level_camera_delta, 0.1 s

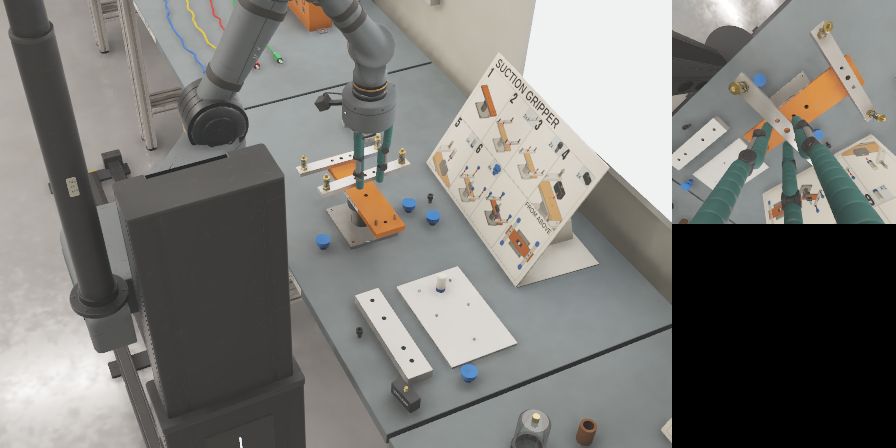R 65 1110 1359, 0 100 1, -47 -1 88, 36. Base. Camera 1273, 0 67 74, 100 0 0

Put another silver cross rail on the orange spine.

R527507455499505500465
